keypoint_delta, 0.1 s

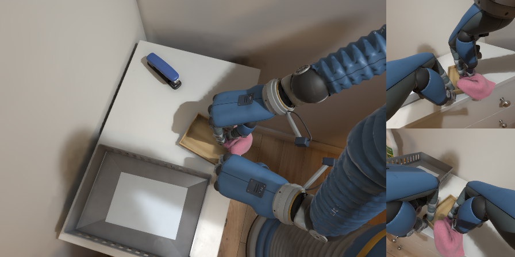R 96 780 222, -6 98 -18, -98 -2 19, 0, tips 12 65 196, 32 80 199, 11 72 101, -19 69 90. L 112 786 141, -12 95 30, 93 21 -30, 0, tips 26 -62 198, 30 -87 200, 11 -72 102, -19 -69 90. Camera 817, 0 95 31, 100 0 0

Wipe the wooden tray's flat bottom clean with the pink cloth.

R500500500500501500500500500t515508499i501490497m500500500r500500500 L500501500499499500499499500t503493498i501507498m500500500r500500500
